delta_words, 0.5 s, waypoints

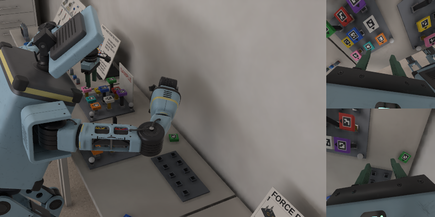R 30 971 1369, -16 98 13, 63 0 78, 56. L -299 920 1614, 0 100 0, -29 0 -96, 54. Base. Camera 1114, 3 55 84, 100 -6 0

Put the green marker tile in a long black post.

R right 61 down 12 away 20 tipaway 5 cw 32 tipleft 3 L right 0 B500500500
